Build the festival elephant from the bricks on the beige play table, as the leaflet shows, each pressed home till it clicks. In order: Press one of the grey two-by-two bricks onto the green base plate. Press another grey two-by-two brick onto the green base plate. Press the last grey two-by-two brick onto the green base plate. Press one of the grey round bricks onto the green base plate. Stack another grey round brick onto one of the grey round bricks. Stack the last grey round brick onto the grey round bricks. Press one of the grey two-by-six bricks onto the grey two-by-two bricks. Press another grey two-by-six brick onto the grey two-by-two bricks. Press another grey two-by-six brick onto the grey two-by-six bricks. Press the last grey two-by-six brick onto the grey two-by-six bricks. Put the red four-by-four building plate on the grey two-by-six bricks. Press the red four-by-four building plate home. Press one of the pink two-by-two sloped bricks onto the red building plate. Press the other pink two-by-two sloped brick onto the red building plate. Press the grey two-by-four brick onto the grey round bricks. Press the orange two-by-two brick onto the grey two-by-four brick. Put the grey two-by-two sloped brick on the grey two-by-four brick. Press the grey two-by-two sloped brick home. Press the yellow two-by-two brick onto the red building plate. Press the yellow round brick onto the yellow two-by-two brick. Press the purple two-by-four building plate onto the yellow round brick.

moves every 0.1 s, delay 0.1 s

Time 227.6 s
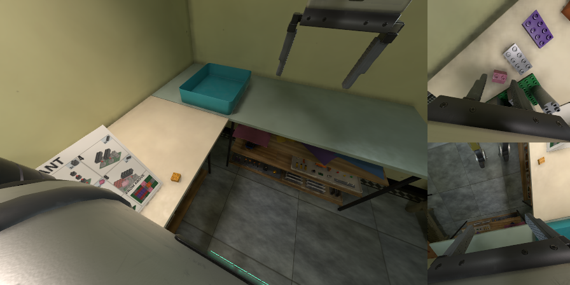C550 R546535324500600500409500542110e588510274 L325636296500600500596500526050e375543261 E525550

L500508501e503510499
L500503501e501504501
hold
hold
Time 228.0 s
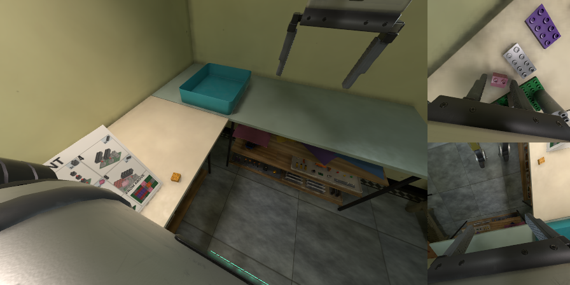C550 R546535324500600500409500542110e588510274 L325639296500600500596500527050e375546261 E525550

L500500500500500500460
L500500500500500500460
L500500500500500500461
hold
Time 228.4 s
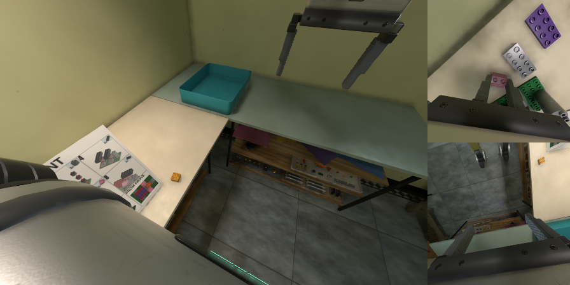C550 R546535324500600500409500542110e588510274 L325639296500600500596500527031e375545261 E525550

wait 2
L501486500e498492491
L501473500500501500500e497483485
L500472498500507500500
L500480499500514500500
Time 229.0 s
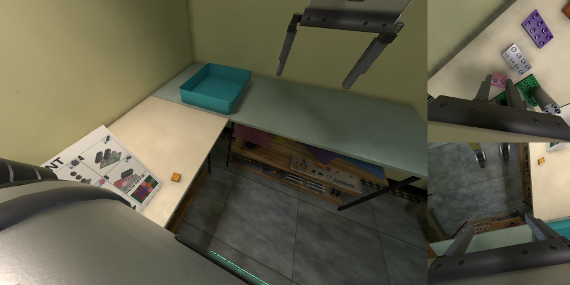C550 R546535324500600500409500542110e588510274 L326632296500600500597500525031e375540257 E525550

L500487500500518500500
L500492500500519500500
L500494499500519500500
L500494500500519500500
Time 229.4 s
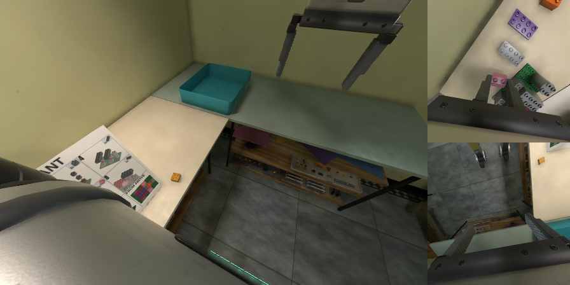C550 R546535324500600500409500542110e588510274 L326627296500600500600500499031e374537255 E525550

L501493500500519500500
L501493500500519500500
L501494499500519500500
L501494499500519499500
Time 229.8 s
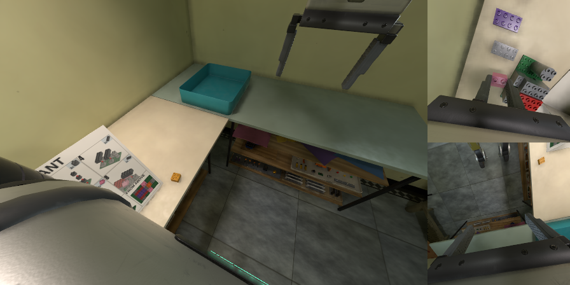C550 R546535324500600500409500542110e588510274 L326624296500600500596501471031e374536253 E525550

L502494499500519499500e501500494
L502494499500519500500
L502495499500519500500
L502494499500519500500
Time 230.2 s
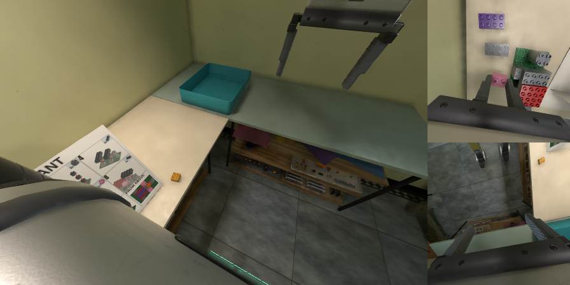C550 R546535324500600500409500542110e588510274 L327621296500600500584500445031e374535251 E525550

L503494500500519500500
L503494500500519500500
L503495499500519500500
L504496498500519500500
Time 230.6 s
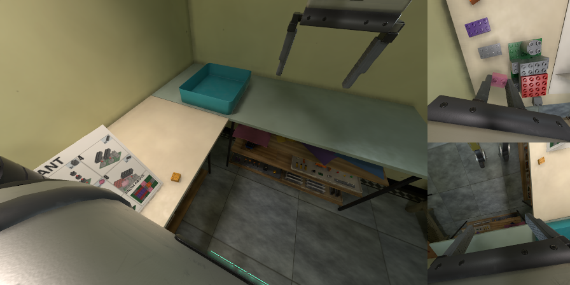C550 R546535324500600500409500542110e588510274 L328618295500600500565500424031e375533249 E525550

L505496499500519500500
L505497499500519500500
L505497499500519500500
L505497498500519500500
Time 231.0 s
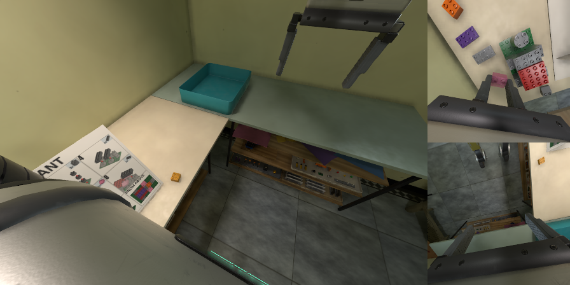C550 R546535324500600500409500542110e588510274 L330617295500600500541500409031e375531247 E525550

L506498498500519500500
L506498497500519500500
L506498498500519500500
L506498498500519500500
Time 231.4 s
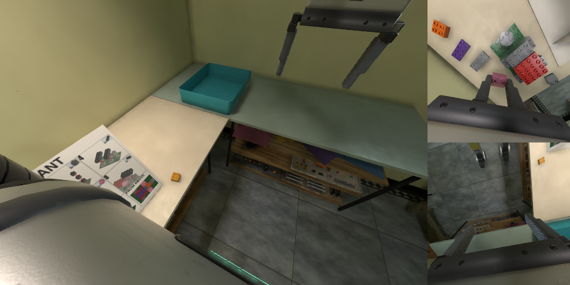C550 R546535324500600500409500542110e588510274 L332616294500600500513500401031e375530244 E525550

L506498498500519500500
L506498498500519500500
L506499498500519500500
L507500497500518500500e501502493
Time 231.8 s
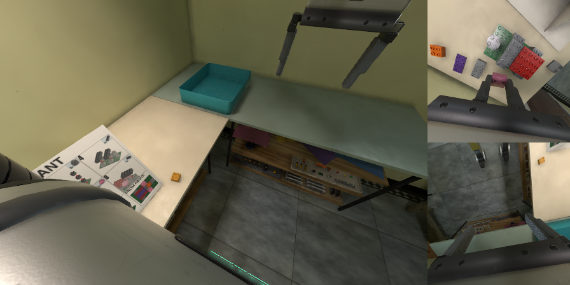C550 R546535324500600500409500542110e588510274 L335615293500600500485500401031e376529242 E525550

L508499497500516500500
L509499498500513500500
L511501497500510500500
L512504496500506499500
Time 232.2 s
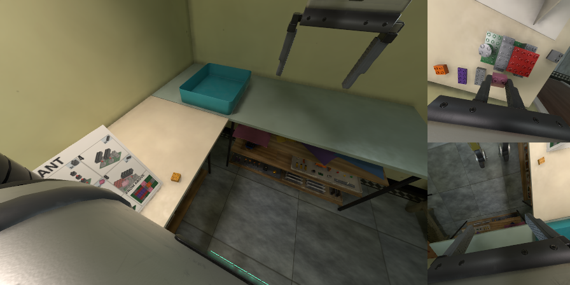C550 R546535324500600500409500542110e588510274 L338615292500600500463500407031e377528239 E525550

L509507497
L504509499500501500500
L501506500
L500502500
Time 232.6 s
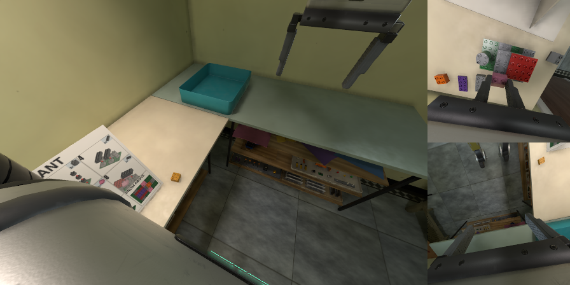C550 R546535324500600500409500542110e588510274 L341618291500600500459500409031e377529238 E525550

hold
hold
hold
L499506500
L499511500499500500500
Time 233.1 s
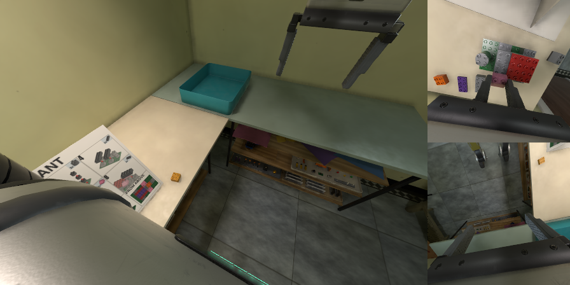C550 R546535324500600500409500542110e588510274 L341619291500600500460500409031e377529238 E525550

L499510500
L499505500
hold
L500501500
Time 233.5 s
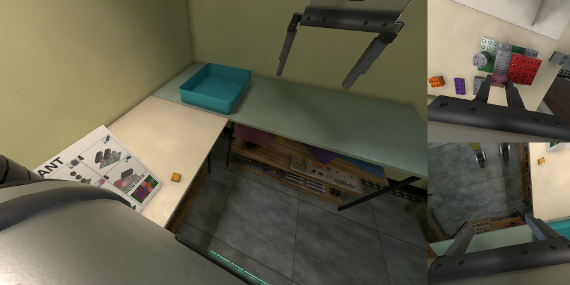C550 R546535324500600500409500542110e588510274 L341622291500600500459500409031e377531240 E525550

hold
L500502500
hold
hold
